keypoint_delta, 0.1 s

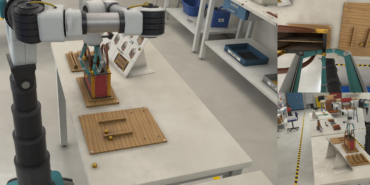R -154 751 1365, 0 100 0, -17 0 -99, 16, tips 0 -12 201, 12 7 199, -15 9 200. Base. Camera 909, 4 53 85, 100 -8 0

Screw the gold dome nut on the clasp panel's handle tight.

R499500500505500482497500517t500508499i500500500m501499500
